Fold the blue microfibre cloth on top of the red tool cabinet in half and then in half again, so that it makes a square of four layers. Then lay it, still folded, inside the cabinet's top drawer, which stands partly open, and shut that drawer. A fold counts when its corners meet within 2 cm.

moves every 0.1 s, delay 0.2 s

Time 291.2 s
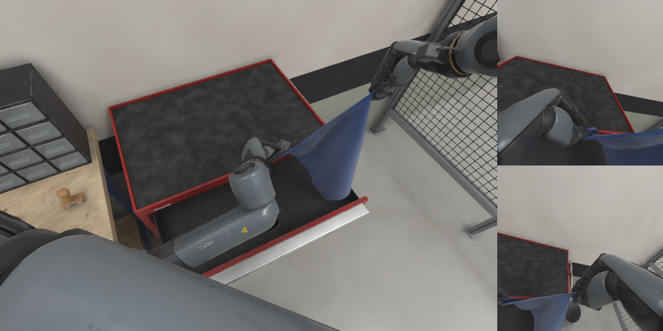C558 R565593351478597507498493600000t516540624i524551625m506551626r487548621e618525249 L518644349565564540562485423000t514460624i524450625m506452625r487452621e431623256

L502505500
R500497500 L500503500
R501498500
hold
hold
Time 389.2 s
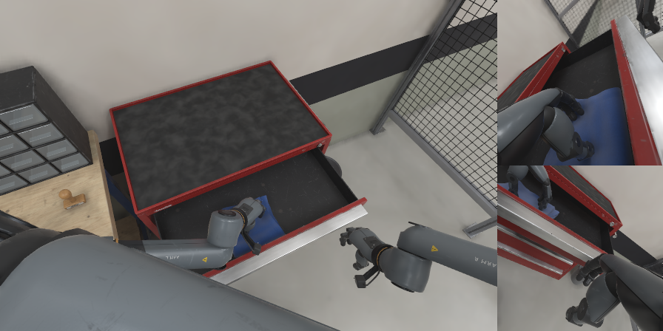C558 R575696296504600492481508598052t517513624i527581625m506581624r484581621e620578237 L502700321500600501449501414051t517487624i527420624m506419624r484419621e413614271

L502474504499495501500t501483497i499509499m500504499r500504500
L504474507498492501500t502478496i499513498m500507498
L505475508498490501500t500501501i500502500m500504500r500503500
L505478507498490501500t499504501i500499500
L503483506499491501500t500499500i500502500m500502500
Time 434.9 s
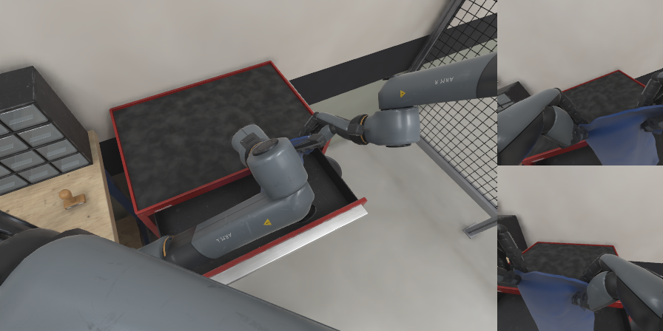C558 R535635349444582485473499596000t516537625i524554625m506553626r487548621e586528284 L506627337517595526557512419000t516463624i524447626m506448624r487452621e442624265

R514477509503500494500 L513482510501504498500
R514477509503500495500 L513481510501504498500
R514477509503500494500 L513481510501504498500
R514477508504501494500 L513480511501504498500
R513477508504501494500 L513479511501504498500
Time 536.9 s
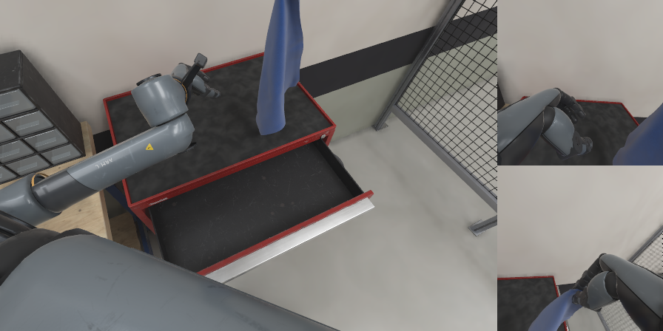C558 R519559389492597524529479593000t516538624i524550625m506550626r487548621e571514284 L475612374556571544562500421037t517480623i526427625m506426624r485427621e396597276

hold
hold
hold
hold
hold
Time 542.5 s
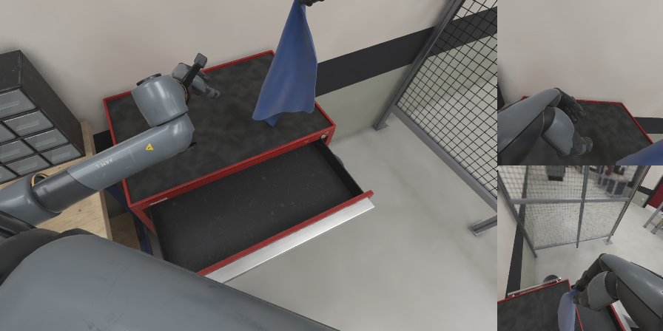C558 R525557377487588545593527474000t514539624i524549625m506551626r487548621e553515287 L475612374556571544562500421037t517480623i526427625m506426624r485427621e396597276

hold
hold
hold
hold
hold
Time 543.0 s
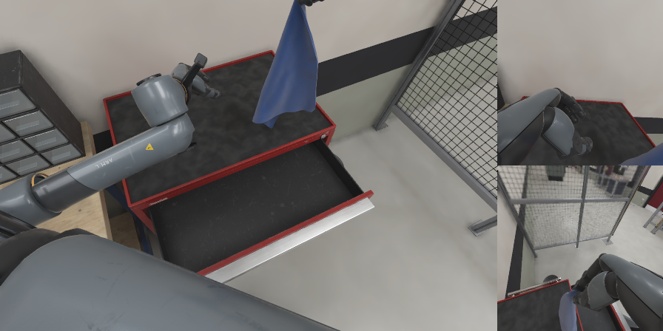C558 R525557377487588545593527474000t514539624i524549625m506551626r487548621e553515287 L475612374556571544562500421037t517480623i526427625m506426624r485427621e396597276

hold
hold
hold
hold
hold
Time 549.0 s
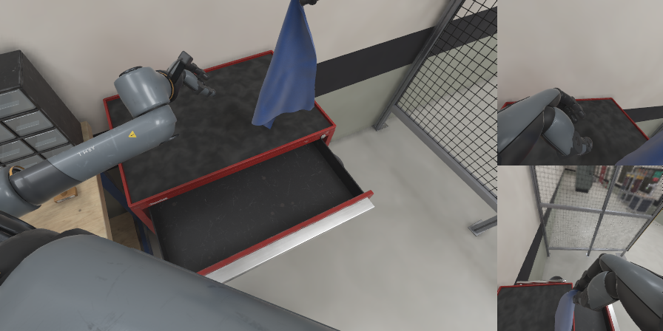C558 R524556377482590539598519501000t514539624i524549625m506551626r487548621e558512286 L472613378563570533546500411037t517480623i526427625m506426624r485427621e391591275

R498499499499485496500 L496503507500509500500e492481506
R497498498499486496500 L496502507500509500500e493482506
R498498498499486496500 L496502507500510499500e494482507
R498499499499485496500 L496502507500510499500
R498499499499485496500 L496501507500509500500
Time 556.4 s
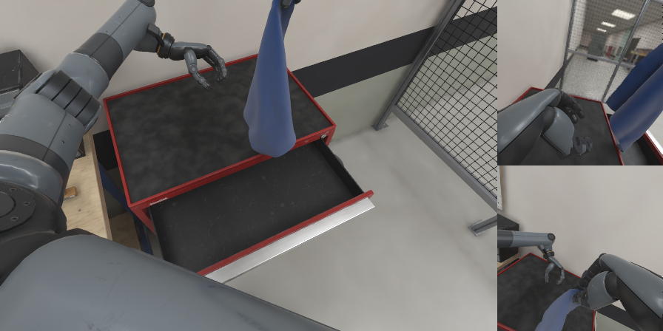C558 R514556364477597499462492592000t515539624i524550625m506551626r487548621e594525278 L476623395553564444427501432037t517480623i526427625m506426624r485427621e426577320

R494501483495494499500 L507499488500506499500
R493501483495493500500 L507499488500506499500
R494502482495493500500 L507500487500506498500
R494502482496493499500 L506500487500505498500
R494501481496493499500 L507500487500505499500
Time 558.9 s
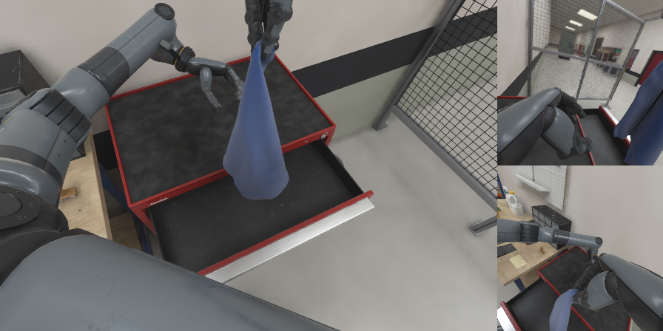C558 R504559335487594469432514572000t515539624i524550625m506550626r487548621e595533281 L486623375538562431410506457037t517480623i526427625m506426624r485427621e421581316

hold
hold
hold
hold
hold
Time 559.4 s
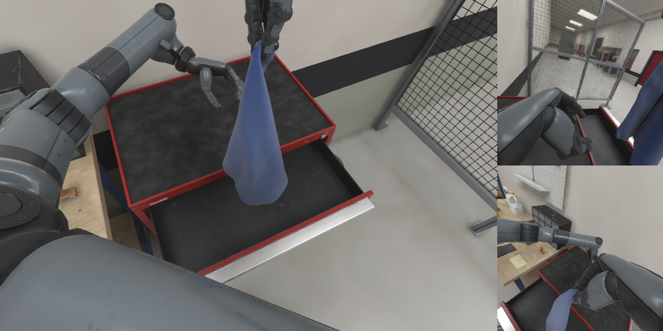C558 R504559335487594469432514572000t515539624i524550625m506550626r487548621e595533281 L486623375538562431410506457037t517480623i526427625m506426624r485427621e421581316

hold
hold
hold
hold
hold
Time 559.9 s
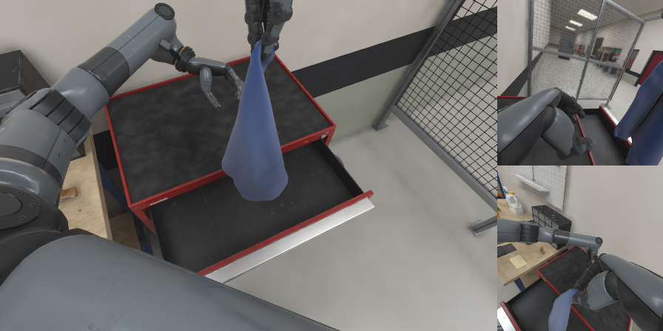C558 R504559335487594469432514572000t515539624i524550625m506550626r487548621e595533281 L486623375538562431410506457037t517480623i526427625m506426624r485427621e421581316

hold
hold
hold
hold
hold
hold
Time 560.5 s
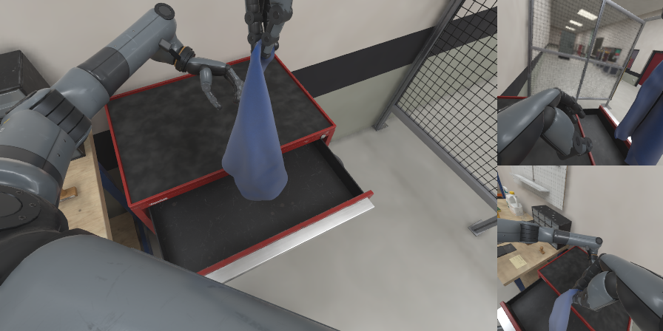C558 R504559335487594469432514572000t515539624i524550625m506550626r487548621e595533281 L486623375538562431410506457037t517480623i526427625m506426624r485427621e421581316

hold
hold
hold
hold
hold
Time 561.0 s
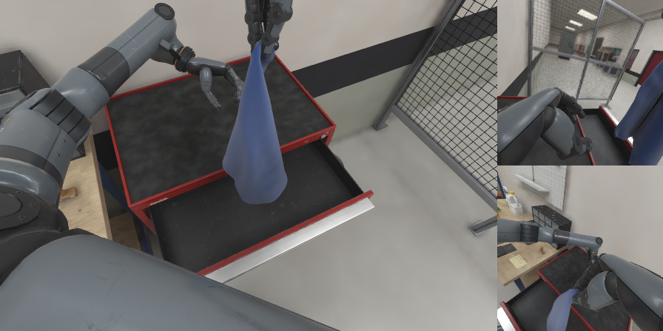C558 R504559335487594469432514572000t515539624i524550625m506550626r487548621e595533281 L486623375538562431410506457037t517480623i526427625m506426624r485427621e421581316

L503501494497503500500
L506502487494505500500
L508502484493505500500
L507502484492506499500
L507502484492506499500
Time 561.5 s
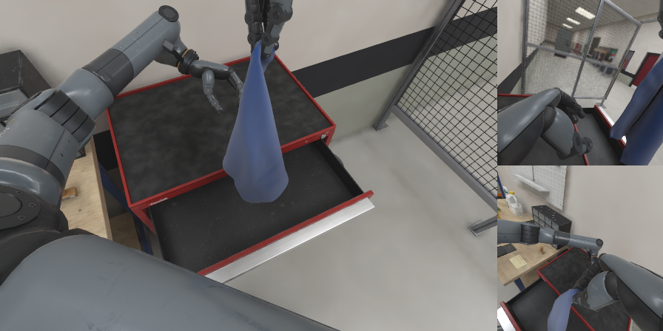C558 R504559335487594469432514572000t515539624i524550625m506550626r487548621e595533281 L487623371534558426408504461037t517480623i526427625m506426624r485427621e422582316

L508502484493506500500
L507503486493505500500
L506502488494504499500
L503501493497502500500
hold
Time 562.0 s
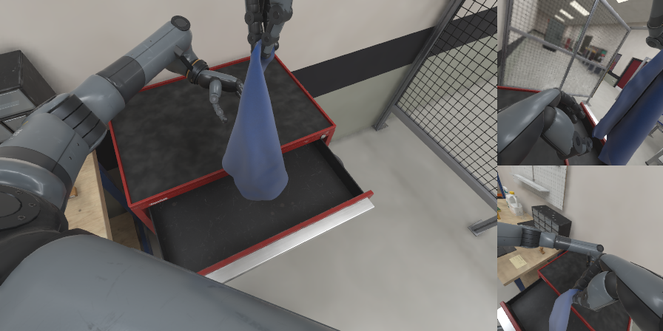C558 R504559335487594469432514572000t515539624i524550625m506550626r487548621e595533281 L491624363527546416405500470037t517480623i526427625m506426624r485427621e426584317

hold
hold
hold
hold
hold
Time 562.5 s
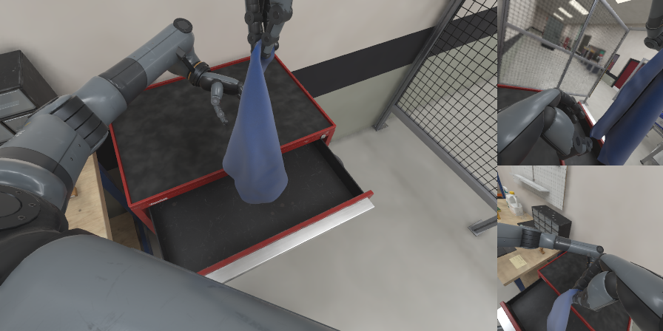C558 R504559335487594469432514572000t515539624i524550625m506550626r487548621e595533281 L491625362526545415404500471037t517480623i526427625m506426624r485427621e426585316

hold
L498497495t500498500i500501500r500501500
L496495491t500494499i500503499m500501500
L497497488t500499500i500501500
L501500487t500497500i500501500
L504501486t500502501i500499501
L505501487
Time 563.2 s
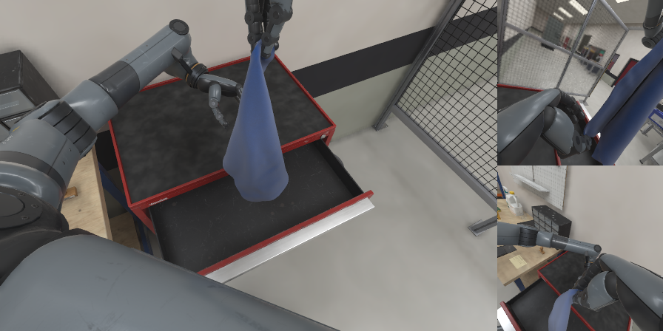C558 R504559335487594469432514572000t515539624i524550625m506550626r487548621e595533281 L490623358526545415404500471033t517477623i526429624m506427624r485428621e422586314

L504501488t500502500
L503500489
L501500492
L500500497
hold
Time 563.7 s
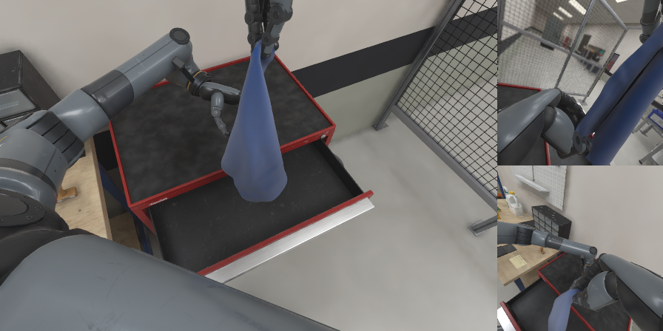C558 R504559335487594469432514572000t515539624i524550625m506550626r487548621e595533281 L492624351525545415404500471034t517478623i526428625m506427624r485428621e416587310

hold
hold
hold
hold
hold
hold
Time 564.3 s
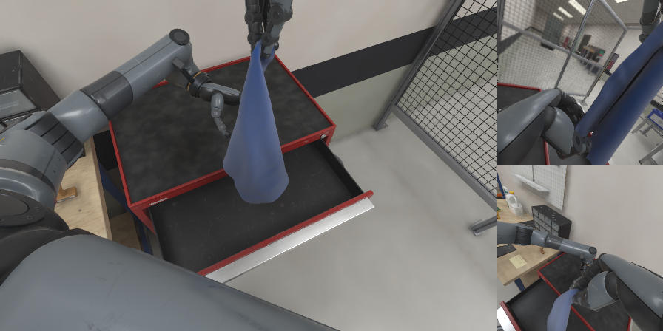C558 R504559335487594469432514572000t515539624i524550625m506550626r487548621e595533281 L492624351526545415404500471035t517479623i526428625m506427624r485428621e416587310

hold
hold
hold
L501499499t500499500i500503499r500501500
L501498499t500495500i499507499m500504500r500505500
L501497499
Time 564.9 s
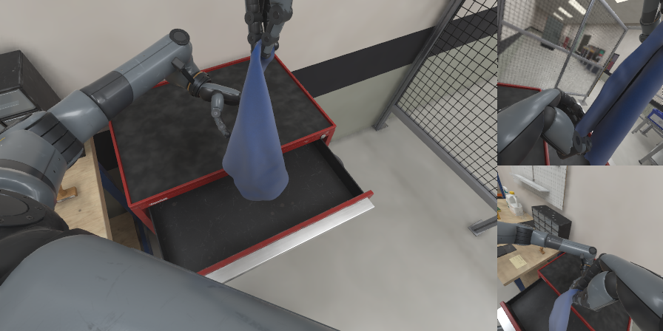C558 R504559335487594469432514572000t515539624i524550625m506550626r487548621e595533281 L492624351526545415404500471035t517479623i526428625m506427624r485428621e416587310

L501497499t500496500m500504500r500505500
Lt500496500i500503500m500504500r500505500
Li500503500m500504500r500505500
Lt500496500i500503500m500504500r500505500
Lt500496500i500504500m500504500r500505500
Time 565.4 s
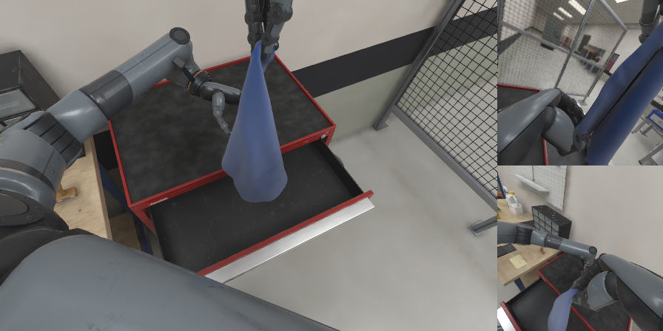C558 R504559335487594469432514572000t515539624i524550625m506550626r487548621e595533281 L493623351526545415404500471022t517473623i525436624m506433624r486435621e416587310

Lt500496500m500504500r500505500
Lt500496500i500504500m500504500r500505500
Lt500496500i500504500m500504500r500506500
Lt500496500i500504500m500504500r500506500
Lt500496500i500504500m500504500r501506500
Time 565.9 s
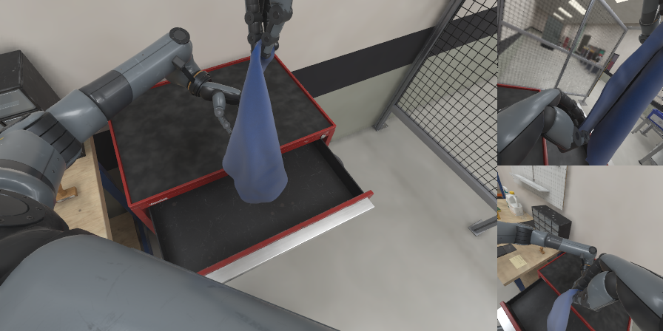C558 R504559335487594469432514572000t515539624i524550625m506550626r487548621e595533281 L493623351526545415404500471011t517467623i525441624m506439624r487443621e416587310

Lt500496500i500504500m500504500r501506500
Lt500496500i500504500m500505500r500505500
Lt500495500i500505500m500505500
Lt500494500i499505500m500505500
Lt500493499i499507499m500505500
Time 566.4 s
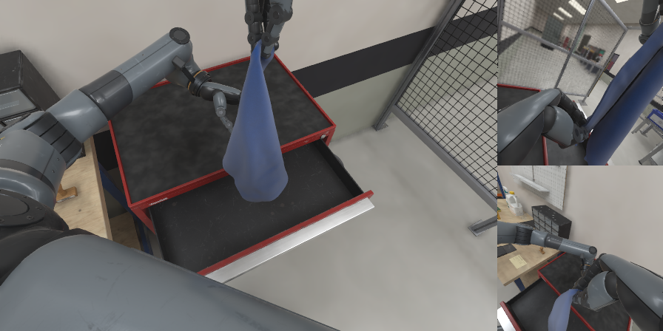C558 R504559335487594469432514572000t515539624i524550625m506550626r487548621e595533281 L493623351526545415404500471001t517463624i524445625m506445625r487451621e416587310

Lt500497499m500506499
Lt501489497i499507498m500503498
Lt503475491i499514494m500506496
Lt505462483i498521491m500510494
Lt506459479i498524489m500512494
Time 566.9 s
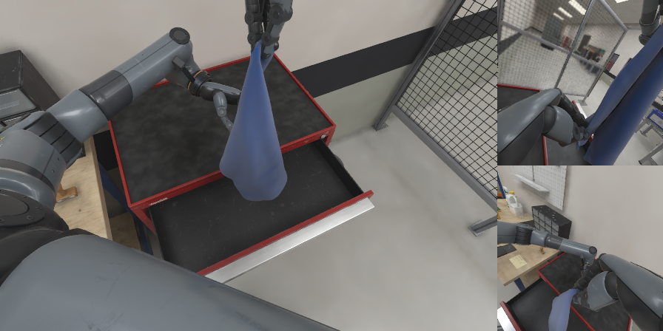C558 R504559335487594469432514572000t515539624i524550625m506550626r487548621e595533281 L493623351526545415404500471000t516463625i524448625m506448625r487452621e416587310

hold
Li498524488
hold
hold
hold
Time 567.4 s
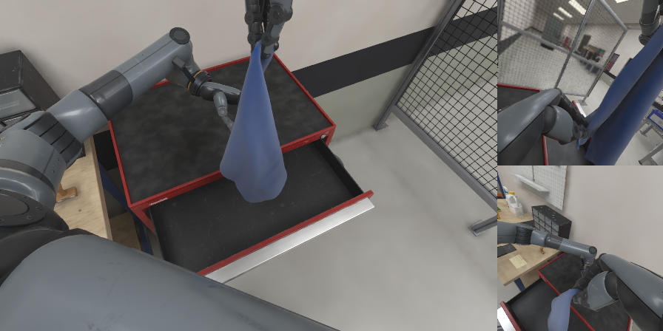C558 R504559335487594469432514572000t515539624i524550625m506550626r487548621e595533281 L493623351526545415404500471000t516461625i524448625m506449625r487452621e416587310

hold
hold
hold
hold
hold
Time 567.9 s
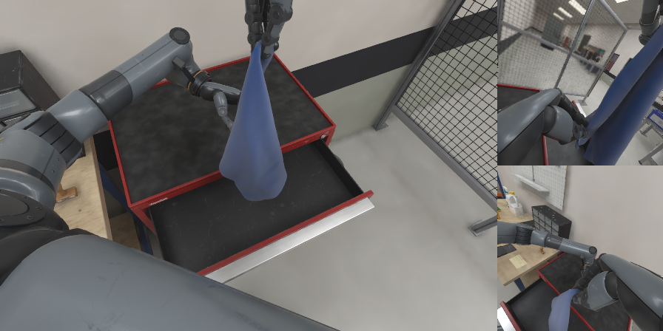C558 R504559335487594469432514572000t515539624i524550625m506550626r487548621e595533281 L493623351526545415404500471000t516460624i524448626m506449625r487452621e416587310

hold
hold
hold
hold
hold
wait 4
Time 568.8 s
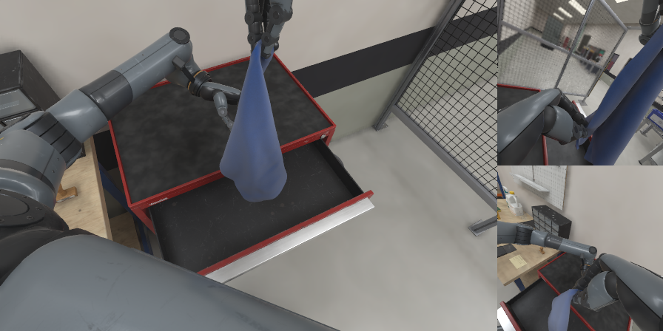C558 R504559335487594469432514572000t515539624i524550625m506550626r487548621e595533281 L493623351526545415404500471000t516460624i524448626m506449625r487452621e416587310

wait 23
Lt505467483i498520491m500508495r500498500
Lt502487494i500503498m500496499r499492500
Lt501510499i501487499m500485500r498483500
Lt501518500i502483500m500481501r498482500
Lt501521500i502481500m500484500r499488500
Lt500512500i501490500r499491500
Li500497499m500498499
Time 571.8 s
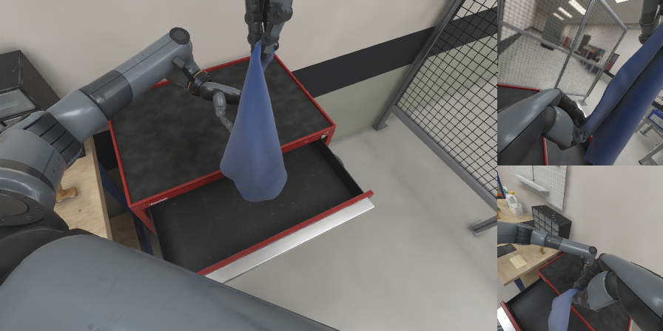C558 R504559335487594469432514572000t515539624i524550625m506550626r487548621e595533281 L493623351526545415404500471013t517467623i525438625m506436625r486438621e416587310

Lt500499500
Li500501500
hold
hold
hold
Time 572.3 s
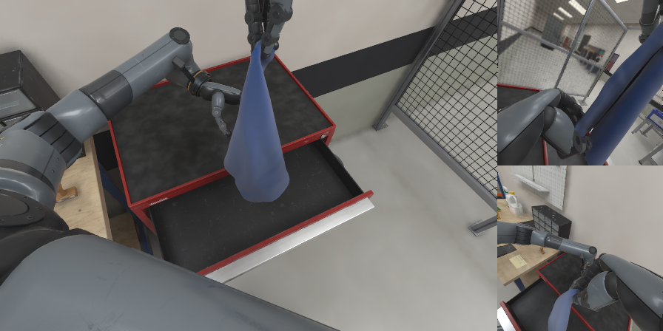C558 R504559335487594469432514572000t515539624i524550625m506550626r487548621e595533281 L493623351526545415404500471033t517478624i526429625m506429624r485429621e416587310

hold
hold
hold
hold
L501501498
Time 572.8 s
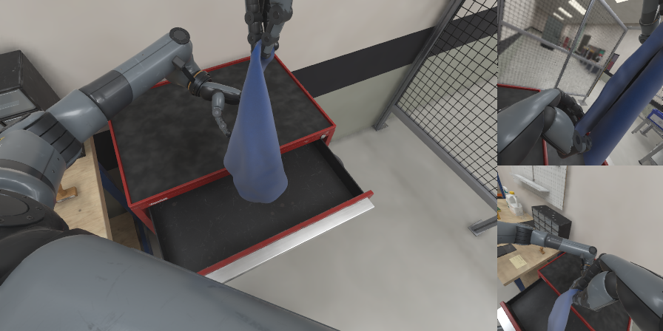C558 R504559335487594469432514572000t515539624i524550625m506550626r487548621e595533281 L493623351526545415404500471032t517478624i526429625m506429624r485429621e416587310

L502502496
L502503494
L503504494
L503504494
L503504494
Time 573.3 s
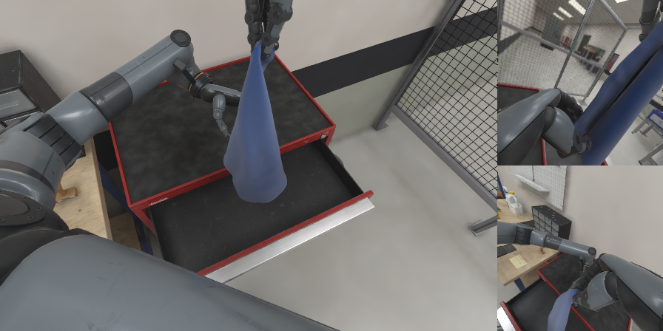C558 R504559335487594469432514572000t515539624i524550625m506550626r487548621e595533281 L494624349526545415404500471032t517478624i526429625m506429624r485429621e415588309

L502503496
hold
hold
hold
hold
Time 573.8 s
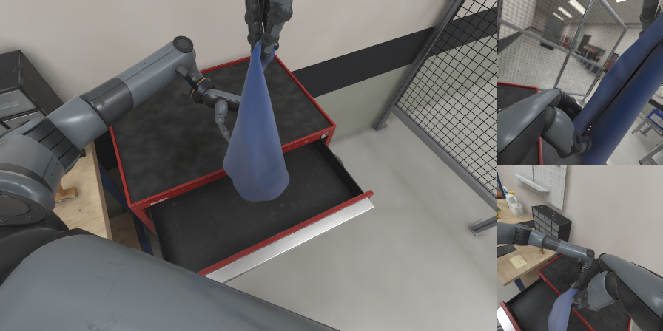C558 R504559335487594469432514572000t515539624i524550625m506550626r487548621e595533281 L495626347526545415404500471032t517478624i526429625m506429624r485429621e415589308

hold
hold
hold
hold
L501500500t500496500i500505500m500503500r500505500
